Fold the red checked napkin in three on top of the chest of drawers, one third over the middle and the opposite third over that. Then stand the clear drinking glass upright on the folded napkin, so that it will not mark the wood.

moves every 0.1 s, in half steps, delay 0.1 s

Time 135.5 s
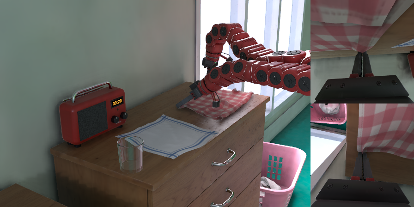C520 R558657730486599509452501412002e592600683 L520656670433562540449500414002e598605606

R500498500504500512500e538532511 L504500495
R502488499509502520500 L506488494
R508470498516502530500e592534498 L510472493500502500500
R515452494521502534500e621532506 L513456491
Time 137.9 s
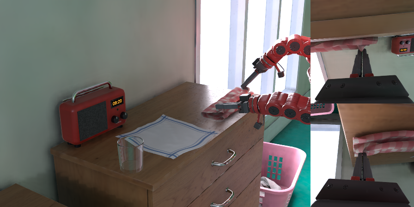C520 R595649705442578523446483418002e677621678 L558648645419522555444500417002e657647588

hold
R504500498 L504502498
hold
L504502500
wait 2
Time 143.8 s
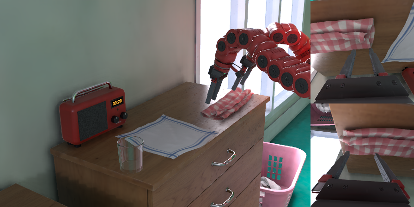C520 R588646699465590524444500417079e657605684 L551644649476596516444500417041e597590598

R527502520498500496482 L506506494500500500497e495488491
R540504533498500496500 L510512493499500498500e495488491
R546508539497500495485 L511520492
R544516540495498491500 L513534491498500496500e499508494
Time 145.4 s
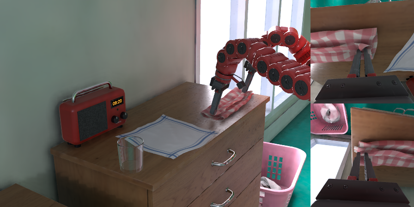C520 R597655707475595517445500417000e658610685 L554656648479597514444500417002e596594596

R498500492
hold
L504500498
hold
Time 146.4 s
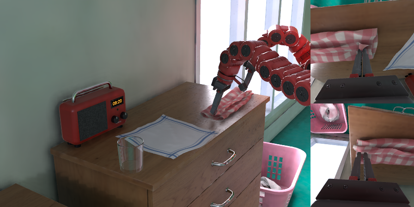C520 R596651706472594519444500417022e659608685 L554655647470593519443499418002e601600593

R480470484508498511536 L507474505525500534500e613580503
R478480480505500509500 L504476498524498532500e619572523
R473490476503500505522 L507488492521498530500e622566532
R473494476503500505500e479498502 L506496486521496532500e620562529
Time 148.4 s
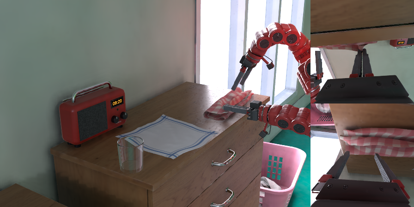C520 R588646699465591523444500417080e656606685 L565647641417503556444500417002e664658579

L504500498
R504500498
hold
hold
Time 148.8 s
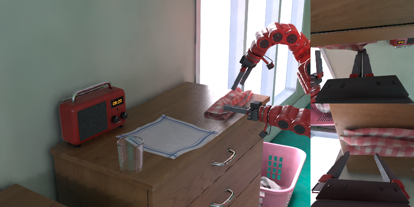C520 R588646699465591523444500417080e656606685 L565647641417502556444500417002e664659579

R491500487500490500487
R479500473499482498467
R468500458500470496500
R464502449499466494460
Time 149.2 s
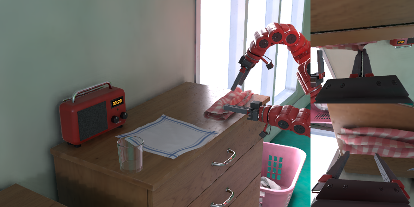C520 R584646695464591520452500412066e652607685 L565647641417502556444500417002e664659579

R466502445498462492461
R467502443496462493460
R472504443496464493471
R477510444497468495478
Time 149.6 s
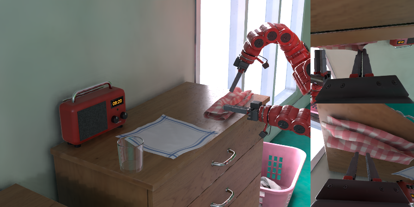C520 R578646685464593510474500404008e645606685 L565647641417502556444500417002e664659579

R484522454498478496500e482500492 Le499498503
R492534468
R499538482
R506532490e504524495 Le499496503
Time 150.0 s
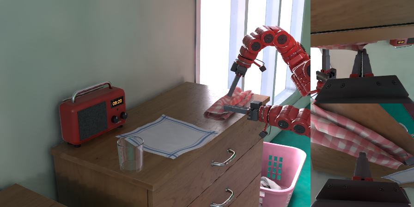C520 R576652679466594506483500401000e643608683 L565647641417502556444500417002e664659579

R516520491
R527510490
R539502493
R548500501
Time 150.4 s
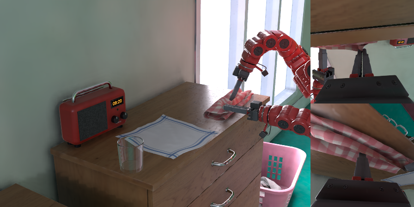C520 R579654677465594506483500401000e647611683 L565647641417502556444500417002e664659579

R552500513
R551502523
R544500531
R540500537
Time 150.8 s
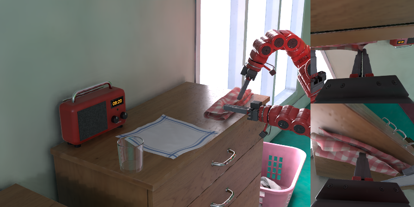C520 R588654681465594506483500401000e656612683 L565647641417502556444500417002e664659579

R537500544
R534500546
R532498547
R534498546
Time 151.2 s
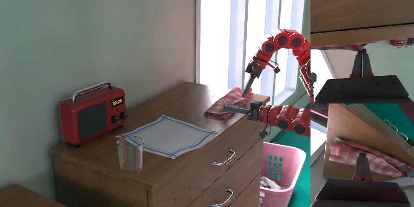C520 R594654689465594505483499401000e661613684 L565647641417502556444500417002e664659579

R534498546
R535500545
R534498543
R538498541
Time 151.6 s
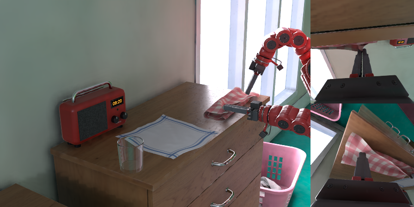C520 R600653697465594505483499401000e665613685 L565647641417502556444500417002e664659579

R542498536
R547496532
R547494529502500504500
R547492529503500505500
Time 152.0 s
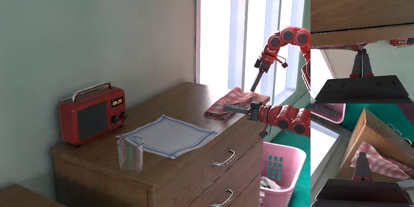C520 R608652704464593505483499401000e671613685 L565647641417502556444500417002e664659579

R543486529503500510500
R537478528503502514510
R519464524503502519500
R502452517505502522522
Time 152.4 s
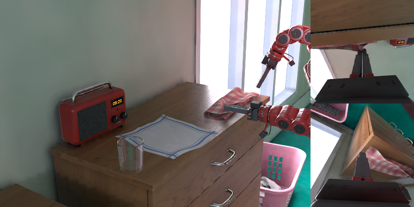C520 R614649709457590507483499402010e679613684 L565647641417502556444500417002e664659579

R489438513506502524500
R484432513505502527508e523478501 Le501496502
R484436513504502525500
R487448509503502523500
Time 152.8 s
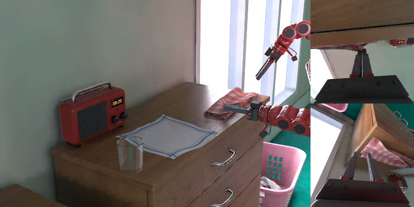C520 R611637711445583510482500402030e683610684 L565647641417502556444500417002e664659579

R493470504
R498488501
hold
hold
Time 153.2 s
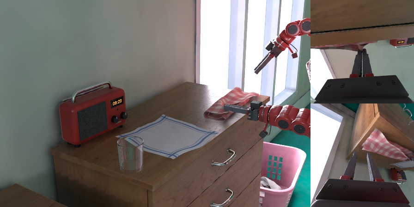C520 R610633712440579511481499402030e685610684 L565647641417502556444500417002e664659579

R502500499
hold
L501500497500500500512
L502500492
L505502488500500500527
L507502487
L507502487501498502523
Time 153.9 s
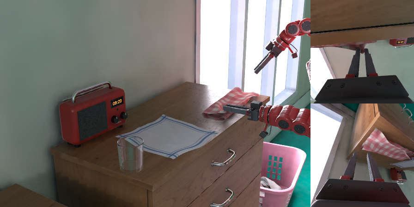C520 R610633712440579511481499402030e685610684 L565647640417503556444500417028e665659578

L504500486
L511498483496500497500
L523490476492500489500
L530478468484500479508
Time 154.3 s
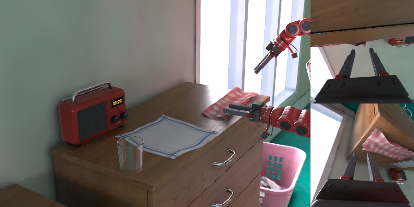C520 R610633712440579511481499402030e685610684 L567647637417504556444500417044e667659577

L521464459479498470500
L501452456477500465508
L479436457475500461500
L463432456475500461508
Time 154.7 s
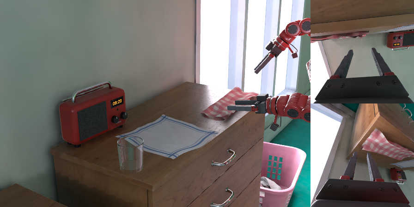C520 R610633712440579511481499402030e685610684 L570640631420524555444499417060e666644583

L450434454475498461500e380386569
L443454444478496464504
L429474427484488470500e387416526
L419492412490482481500e406436507
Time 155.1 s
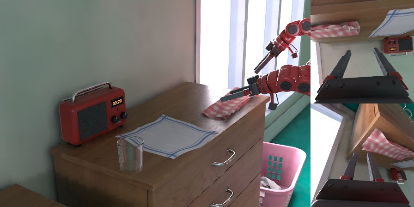C520 R610633712440579511481500402030e685609684 L561629622427548548445500416072e646628592

L413502406493480488500e413458490
L412506404497480490504e414476476
L410506401499480494500e411486466
L412506400499482494500e412486459
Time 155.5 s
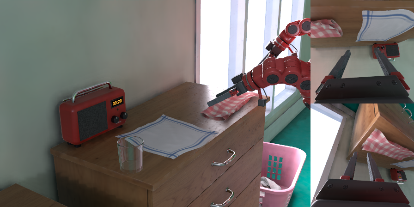C520 R610633712440579511481500402030e685610684 L545630606426556537456501410076e631623588

L416506398497482495500e415488455
L421504395497482495504e418490449
L425506390498480496500e424490448
L434508386500480496500e430492442
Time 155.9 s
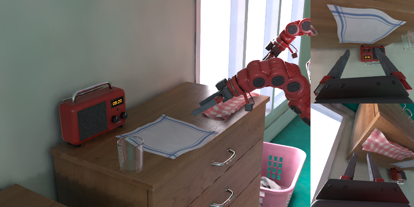C520 R610633712440579511481500402030e685610684 L529631588424559528466501406080e617622579

L446508379499480494500
L457504373500482496500
L465504371498484496500
L468504372498484496500
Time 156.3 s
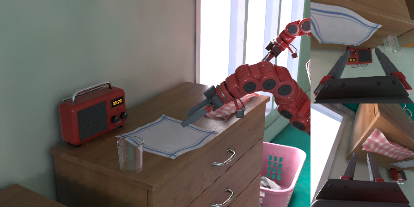C520 R610633712440579511481499402030e685610684 L519632567424562518478501403080e606621568

L466504373497482495500
L453508382499482494500
L435516403499482494500
L422528431498484496500
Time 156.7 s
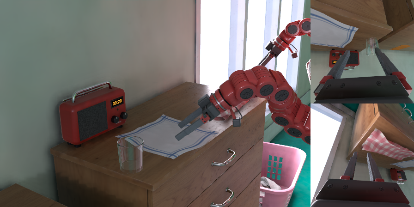C520 R610633712440579511481499402030e685610684 L512633545425565509488500401080e596621554

L425544465
L439552492
L455548506
L471534509
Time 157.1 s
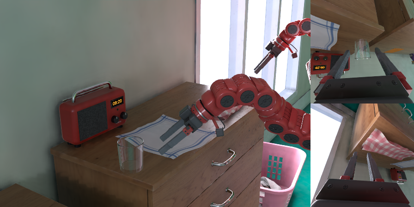C520 R610633712440579511481500402030e685610684 L498641539426567504494499400080e590623545

L486520508
hold
hold
hold
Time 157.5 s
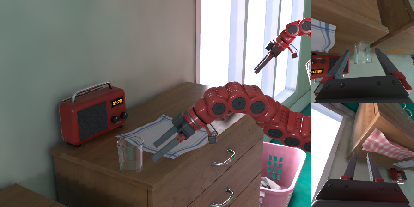C520 R610633712440579511481500402030e685610684 L495644540425566504494500400080e589624545

hold
hold
L501500502
hold
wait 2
